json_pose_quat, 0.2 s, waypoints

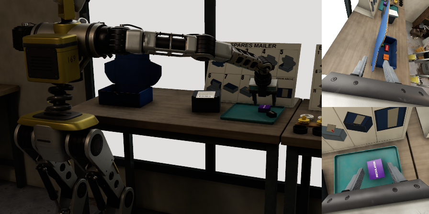R 498 -648 41, 50 3 -87, 6 -100 0, 67. L 534 144 209, -5 -71 -70, -99 -2 10, 46. Base. Camera -1333 -1031 541, 87 41 -27, 42 -91 -3
{"right": {"position": [0.498, -0.648, 0.041], "rotation": [0.010, -0.965, -0.030, -0.259], "gripper": 0.067}, "left": {"position": [0.534, 0.144, 0.209], "rotation": [0.301, 0.672, -0.632, 0.242], "gripper": 0.046}, "base": [0.000, 0.000, 0.000]}

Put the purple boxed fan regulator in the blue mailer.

{"right": {"position": [0.497, -0.648, 0.025], "rotation": [0.010, -0.965, -0.035, -0.259]}, "left": {"position": [0.534, 0.145, 0.209]}}
